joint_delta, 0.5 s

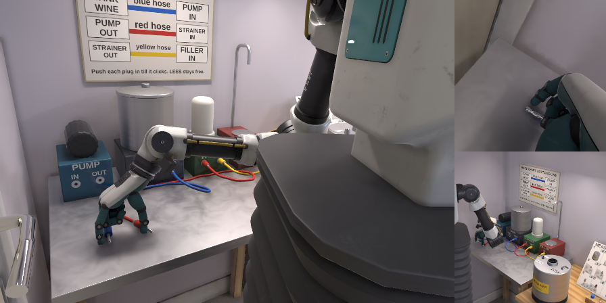R joints -8 25 106 44 -63 -18, 392 -279 17, -5 13 -99, 91 41 0, 51, tips 15 1 124, 15 92 125, 7 43 74, -10 40 66, -22 39 60. Torso joints 430. Base. Camera 234 284 433, -11 -93 -35, -99 9 6

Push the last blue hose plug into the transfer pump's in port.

R575555439614455513501t501500500i500500500m500500500r500500500l500500500 B500500500
